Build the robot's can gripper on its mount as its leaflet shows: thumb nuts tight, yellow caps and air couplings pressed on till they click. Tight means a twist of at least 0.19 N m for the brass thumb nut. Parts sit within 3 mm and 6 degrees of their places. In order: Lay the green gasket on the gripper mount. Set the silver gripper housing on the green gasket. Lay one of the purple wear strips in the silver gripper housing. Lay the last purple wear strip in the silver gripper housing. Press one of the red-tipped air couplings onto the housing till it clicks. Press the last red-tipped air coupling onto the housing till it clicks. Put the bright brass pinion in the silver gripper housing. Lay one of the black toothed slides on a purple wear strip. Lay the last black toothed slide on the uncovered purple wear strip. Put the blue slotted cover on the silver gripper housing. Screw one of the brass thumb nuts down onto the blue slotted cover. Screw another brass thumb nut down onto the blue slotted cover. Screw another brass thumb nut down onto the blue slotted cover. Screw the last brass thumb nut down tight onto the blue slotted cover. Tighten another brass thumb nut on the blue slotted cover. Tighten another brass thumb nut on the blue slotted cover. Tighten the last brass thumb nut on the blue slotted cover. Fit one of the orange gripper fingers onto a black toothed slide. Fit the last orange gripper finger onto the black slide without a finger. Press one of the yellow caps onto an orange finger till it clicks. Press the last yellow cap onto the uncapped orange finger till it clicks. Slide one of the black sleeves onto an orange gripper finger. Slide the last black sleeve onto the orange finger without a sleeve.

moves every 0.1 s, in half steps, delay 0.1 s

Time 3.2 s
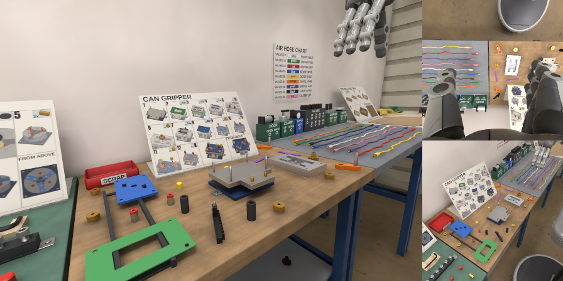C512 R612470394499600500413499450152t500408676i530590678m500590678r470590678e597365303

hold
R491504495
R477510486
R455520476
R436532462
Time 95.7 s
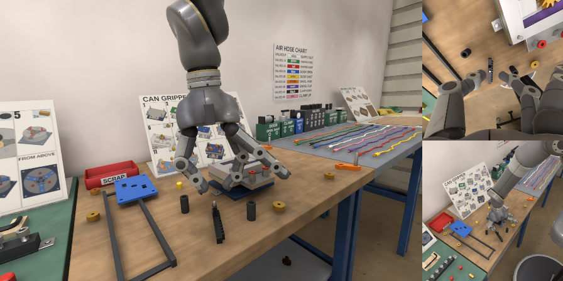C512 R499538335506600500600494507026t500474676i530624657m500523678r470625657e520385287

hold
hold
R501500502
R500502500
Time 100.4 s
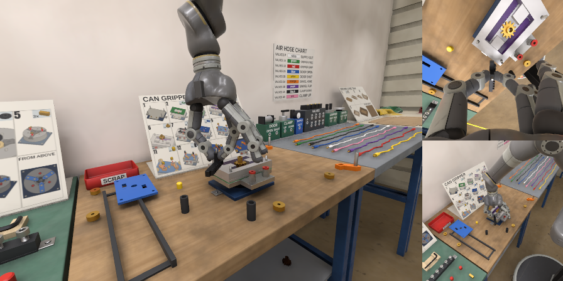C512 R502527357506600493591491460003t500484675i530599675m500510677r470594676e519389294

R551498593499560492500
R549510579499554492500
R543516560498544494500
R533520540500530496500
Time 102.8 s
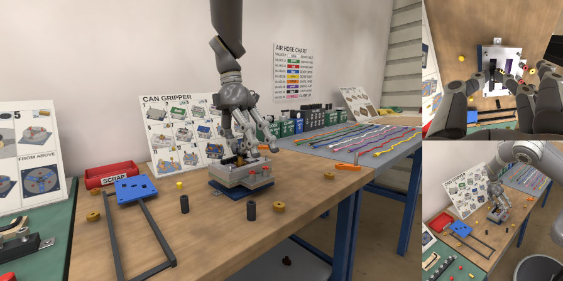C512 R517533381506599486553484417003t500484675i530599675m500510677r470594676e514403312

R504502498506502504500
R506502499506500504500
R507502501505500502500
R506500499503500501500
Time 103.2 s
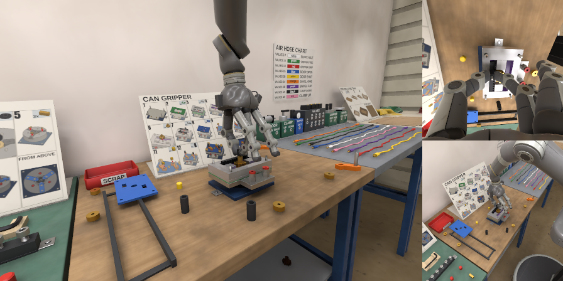C512 R518534381504599490553490416003t500485675i530599675m500510677r470594676e515402311

R504500498503500501500
R499500498503500501500
R497502497503500501500
R498504496
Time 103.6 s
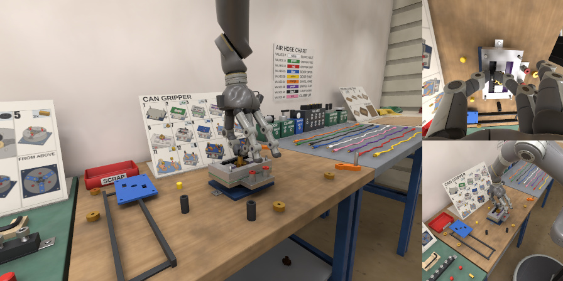C512 R518534381503600492553492416003t500485675i530599675m500510677r470594676e515401310

R501506497501500502500
R502508499502500504500
R502506499
hold
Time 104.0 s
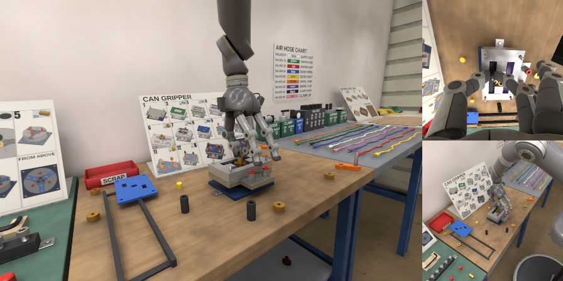C512 R518535380501600493553494416003t500485675i530599675m500511677r470594676e516400310

R500502500500500500500
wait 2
Rt500509496m500485493
R500500500t500501500m500498500
Rt500499500m500501500
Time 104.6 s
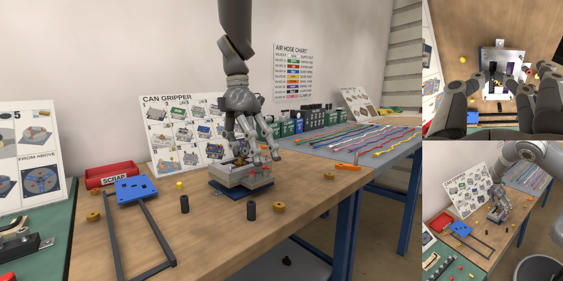C512 R518535380501600494553494416003t500485675i530599675m500511677r470594676e516400310

Rt500497500m500502500
Rt500496500m500503499
Rt500493500i500506497m500507499r500507497
Rt500492501i500515491m500507500r500515492
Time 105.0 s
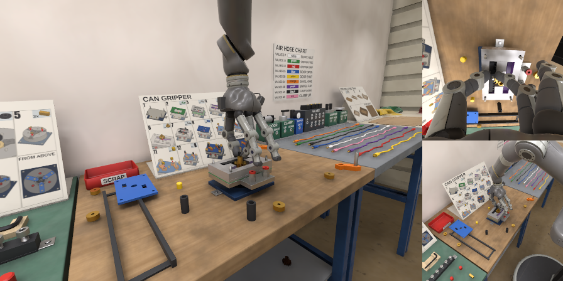C512 R518535380501600494553494416008t500483675i530599675m500514678r470594676e516400310

Rt500491501i500519487r500522488
R500498500t500492501i500516488r500517489
R500478500t500493501i500511491r500513491
R500452500t500500501i500507494r500509493
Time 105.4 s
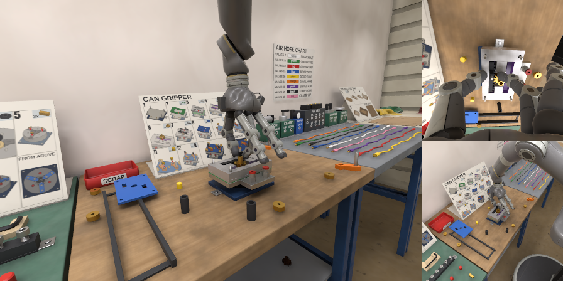C512 R518535380501600494553494416023t500475675i530616664m500520678r470615665e516400310

R501436497t500504500i500505496r500507494e521462478
R501438497e523464477
R500460500r500502498e513480486
Re502494495
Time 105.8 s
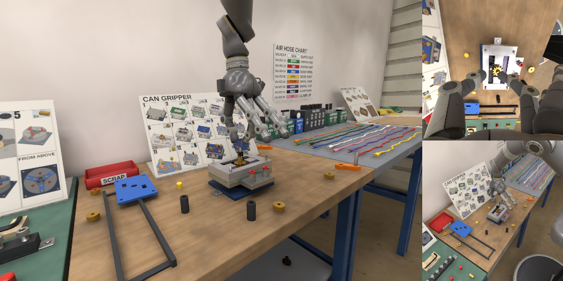C512 R518523380501600494553495416022t500475676i530625657m500521678r470623658e520393306

R501500502
hold
hold
hold
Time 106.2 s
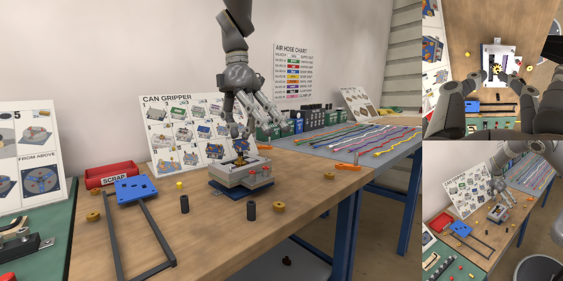C512 R518521380501600494553494416021t500476676i530625657m500521678r470625657e520392305

R500496500
R500486500e499486498
R500472500e500472500
R500460500e502460499
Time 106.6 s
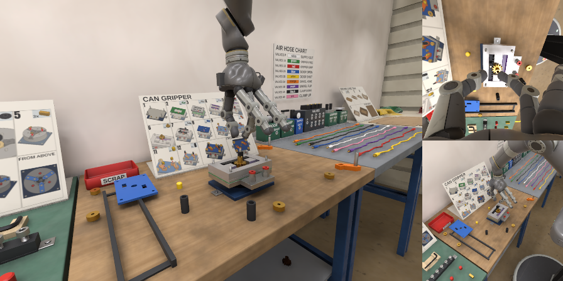C512 R518520380501600494553494416021t500476676i530625657m500521678r470625657e520391305

R500450500e503454497
R500450500e503454497
R500458500e499458498
R500460500e500460500
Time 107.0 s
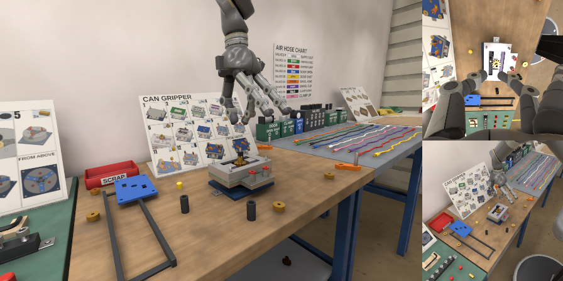C512 R518510380501600494553494416021t500476676i530625657m500521678r470625657e521381304

R500462500e500460500
R502462499e500460500
R502462499e500460500
R500460500e499460498
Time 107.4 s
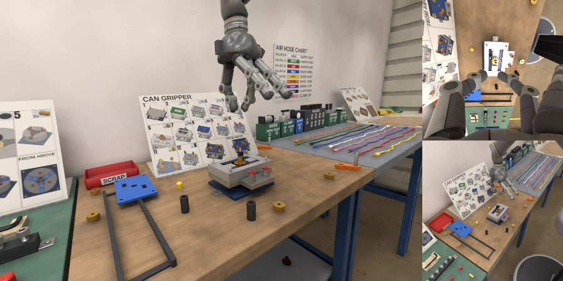C512 R518501380501600494553494416021t500476676i530625657m500521678r470625657e521373305

R500466500e496464502
R500480500e495474504
Re497488503
hold
